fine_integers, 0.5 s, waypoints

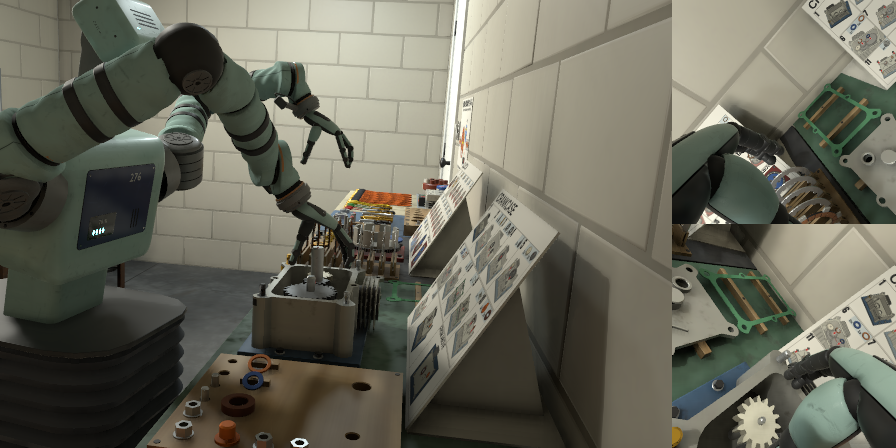R 436 147 975, 0 2 -100, 93 38 1, 81, tips 13 -11 103, 18 89 104, 4 89 105. L 353 424 1132, 0 0 -100, -99 -16 0, 81, tips 13 10 103, 18 -89 104, 3 -90 105. Camera 741 -872 1241, -26 95 -18, 96 28 6
43559,14667,97500,-17464,-25965,-290,8060,1261,-1080,10314,1756,8854,10383,365,8902,10536,35254,42369,113181,23877,-20397,33,8060,1271,1031,10332,1783,-8903,10426,343,-8953,10525

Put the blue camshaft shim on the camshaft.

43976,8144,100077,-17059,-25376,-1350,4599,1281,890,10487,1751,6363,10551,371,6654,10535,35255,42379,113176,23881,-20399,25,8060,1268,1031,10332,1784,-8903,10426,343,-8953,10525
